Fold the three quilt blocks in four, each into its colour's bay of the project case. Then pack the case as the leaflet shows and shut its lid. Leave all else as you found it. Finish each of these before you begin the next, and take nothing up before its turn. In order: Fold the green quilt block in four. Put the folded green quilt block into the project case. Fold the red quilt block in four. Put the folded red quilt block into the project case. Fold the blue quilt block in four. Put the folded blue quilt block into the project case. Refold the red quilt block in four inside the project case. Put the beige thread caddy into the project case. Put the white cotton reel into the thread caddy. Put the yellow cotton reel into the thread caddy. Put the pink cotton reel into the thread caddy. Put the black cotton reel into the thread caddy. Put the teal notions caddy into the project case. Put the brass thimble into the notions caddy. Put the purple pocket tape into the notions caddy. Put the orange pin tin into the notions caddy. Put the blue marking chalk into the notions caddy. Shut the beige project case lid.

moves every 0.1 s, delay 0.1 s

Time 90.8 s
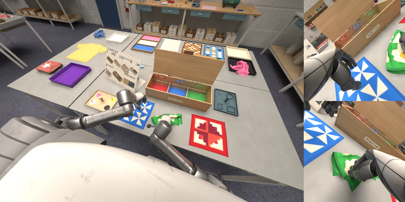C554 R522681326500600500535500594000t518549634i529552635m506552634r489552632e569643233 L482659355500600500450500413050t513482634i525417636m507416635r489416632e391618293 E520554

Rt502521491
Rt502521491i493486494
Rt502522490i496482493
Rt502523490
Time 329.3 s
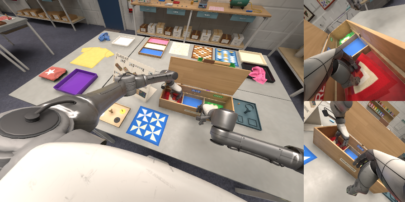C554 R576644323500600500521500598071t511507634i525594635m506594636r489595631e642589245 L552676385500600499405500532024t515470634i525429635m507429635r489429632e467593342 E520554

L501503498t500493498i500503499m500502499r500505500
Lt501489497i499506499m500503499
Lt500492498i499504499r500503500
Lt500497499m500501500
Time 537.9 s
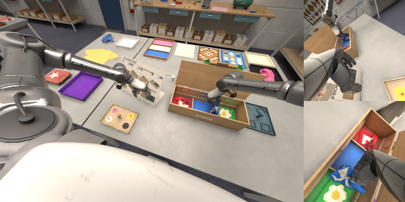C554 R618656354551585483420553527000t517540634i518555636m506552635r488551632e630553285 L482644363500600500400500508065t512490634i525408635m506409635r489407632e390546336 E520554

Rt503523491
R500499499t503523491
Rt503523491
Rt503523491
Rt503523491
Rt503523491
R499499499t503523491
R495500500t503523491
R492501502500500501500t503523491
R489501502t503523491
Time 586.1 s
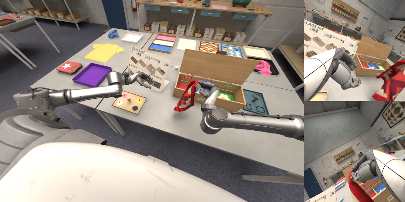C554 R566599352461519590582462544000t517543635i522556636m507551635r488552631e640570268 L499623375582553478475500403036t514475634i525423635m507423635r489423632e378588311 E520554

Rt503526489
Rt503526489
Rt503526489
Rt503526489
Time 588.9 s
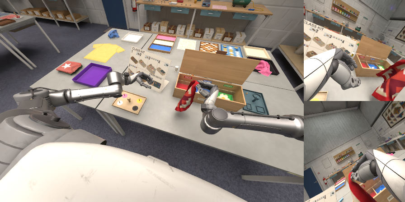C554 R566599352461519590582462544000t517543635i522556636m507551635r488552631e640570268 L499623375582553478475500403036t514475634i525423635m507423635r489423632e378588311 E520554

Rt503526489
Rt503526489
Rt503526489
Rt503526489
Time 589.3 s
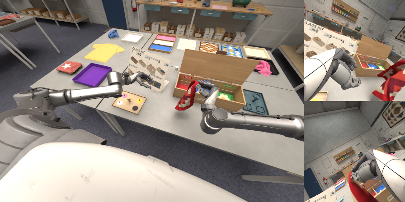C554 R566599352461519590582462544000t517543635i522556636m507551635r488552631e640570268 L499623375582553478475500403036t514475634i525423635m507423635r489423632e378588311 E520554

Rt503526489
Rt503526489
Rt503526489
Rt503526489
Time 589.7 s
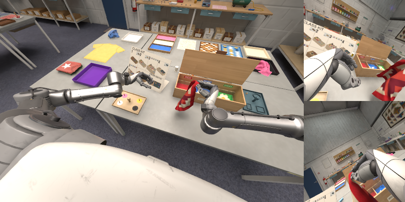C554 R566599352461519590582462544000t517543635i522556636m507551635r488552631e640570268 L499623375582553478475500403036t514475634i525423635m507423635r489423632e378588311 E520554

Rt503526489
Rt503526489
Rt503526489
Rt503526489
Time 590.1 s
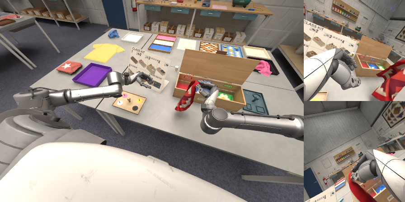C554 R566599352461519590582462544000t517543635i522556636m507551635r488552631e640570268 L499623375582553478475500403036t514475634i525423635m507423635r489423632e378588311 E520554

Rt503526489
Rt503526489
Rt503526489
Rt503526489
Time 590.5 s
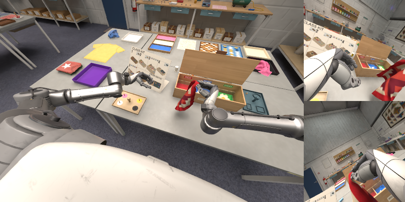C554 R566599352461519590582462544000t517543635i522556636m507551635r488552631e640570268 L499623375582553478475500403036t514475634i525423635m507423635r489423632e378588311 E520554

Rt503526489
Rt503526489
Rt503526489
Rt503526489
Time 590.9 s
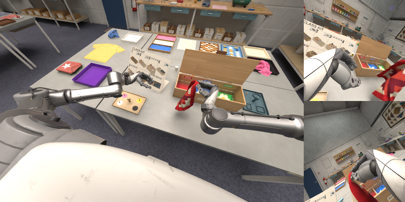C554 R566599352461519590582462544000t517543635i522556636m507551635r488552631e640570268 L499623375582553478475500403036t514475634i525423635m507423635r489423632e378588311 E520554

Rt503526489
Rt503526489
Rt503526489
Rt503526489
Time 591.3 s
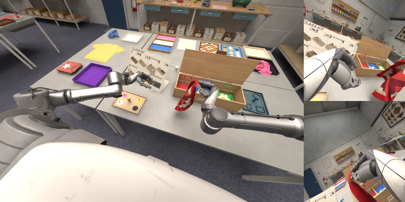C554 R566599352461519590582462544000t517543635i522556636m507551635r488552631e640570268 L499623375582553478475500403036t514475634i525423635m507423635r489423632e378588311 E520554

Rt503526489
R500498499t503526489
R496492500502497501500t503526489
R492485502504493503500t503526489
R488479503506489504500t503526489
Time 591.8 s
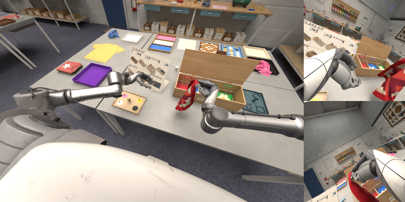C554 R565597352458517589581463546000t517543635i522556636m507551635r488552631e640569268 L499623375582553478475500403036t514475634i525423635m507423635r489423632e378588311 E520554

R485476503508486505500t503526489e503487500
R483476503508485505500t503526489
R483476502508485505500t503526489
R483477500508486505500t503526489
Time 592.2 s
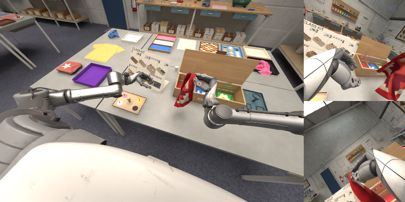C554 R557587354440505580573463557000t517543635i522557636m507551635r488552631e641564268 L499623375582553478475500403036t514475634i525423635m507423635r489423632e378588311 E520554

R484478499508486505500t503526489
R484480498507485504500t503526489
R484481497506484502500t503526489
R484480495504483501500t503526489
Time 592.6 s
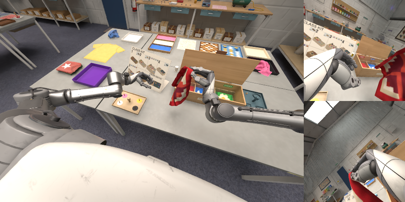C554 R549577354424493565562460568000t517544635i522557636m507551636r488552631e642563268 L499623375582553478475500403036t514475634i525423635m507423635r489423632e378588311 E520554

R483480494503482500500t503526489
R482482492503482499500t503526489e502485501
R482485491503483498500t503526489
R484490490502483498500t503526489
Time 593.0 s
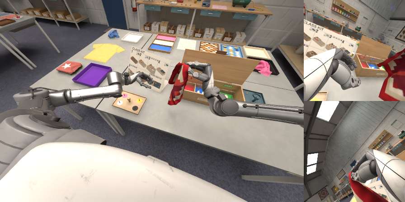C554 R541569351410490543543456579000t517544635i522557636m507551636r488552631e643557268 L499623375582553478475500403036t514475634i525423635m507423635r489423632e378588311 E520554

R487494490501484497500t503526489
R489497491499485494500t503526489
R490498491497485492500t503526489
R491499491496486490500t503526489
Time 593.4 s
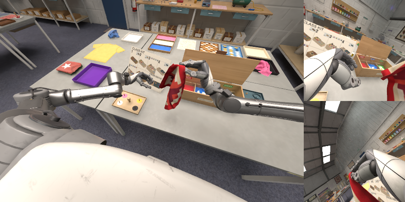C554 R534568346402497521520455587000t517544635i522557636m507551636r488552631e644554267 L499623375582553478475500403036t514475634i525423635m507423635r489423632e378588311 E520554

R492500492496487490500t503526489
R494502493497489492500t503526489
R497502494498492494500t503526489
R499501496499496497500t503526489
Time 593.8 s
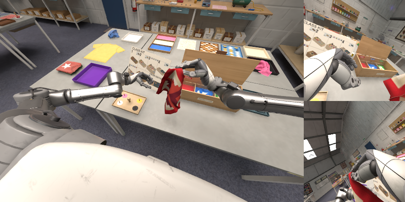C554 R531569343401510503499458591000t517544635i522557636m507551636r488552631e645549266 L499623375582553478475500403036t514475634i525423635m507423635r489423632e378588311 E520554

R500500498500498499500t503526489
Rt503526489
Rt503526489
Rt503526489
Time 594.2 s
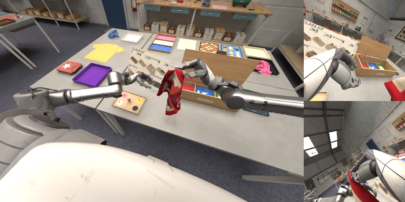C554 R531570342401512500495459591000t517544635i522557636m507551636r488552631e645549266 L499623375582553478475500403036t514475634i525423635m507423635r489423632e378588311 E520554

Rt503526489
Rt503526489
Rt503526489
Rt503526489
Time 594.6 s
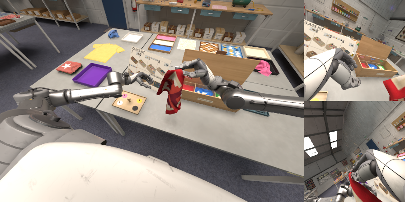C554 R531570342401512500495459591000t517544635i522557636m507551636r488552631e645549266 L499623375582553478475500403036t514475634i525423635m507423635r489423632e378588311 E520554

Rt503526489
R499500497499498498500t503526489
R497502497497496494500t503526489e500500500
R497506497495494490500t503526489e501503498
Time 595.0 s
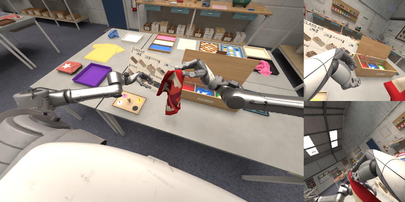C554 R531570342401514498493460591000t517544635i522557636m507551636r488552631e645549266 L499623375582553478475500403036t514475634i525423635m507423635r489423632e378588311 E520554

R500510498493494485500t503526489e502503496 L500499499
R506513501491496481500t503526489e502505493
R514515505490500478500t503526489e503506493
R522516510489504477500t503526489e504505492
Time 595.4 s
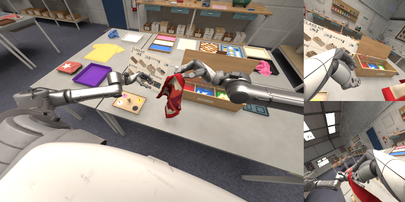C554 R532576342407536488478474594000t517544635i521557636m507551636r488552631e646550264 L499623375582553478475500403036t514475634i525423635m507423635r489423632e378588311 E520554

R529515514489509477500t503526489e503502494
R535512516491513478500t503526489e502503495
R537508516493515481500t503526489e502503495
R533504513495514486500t503526489e502503495
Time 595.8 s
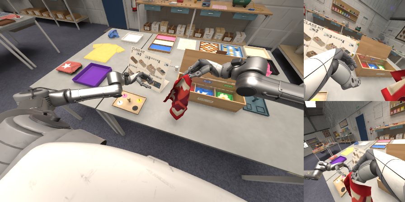C554 R546583349422562493488495599000t517544635i521557636m507550635r488552631e647552260 L499623375582553478475500403036t514475634i525423635m507423635r489423632e378588311 E520554

R523501509497510491500t503526489e500503499
R512500504498505495500t503526489
Rt503526489
Rt503526489
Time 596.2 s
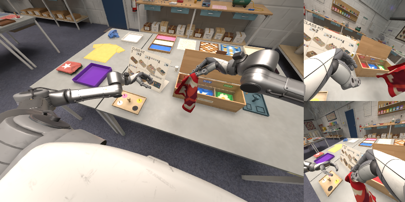C554 R555585354429571499500501600000t517544635i521557636m507549635r488552631e648553259 L499623375582553478475500403036t514475634i525423635m507423635r489423632e378588311 E520554

Rt503526489
Rt503526489
Rt503526489
Rt503526489
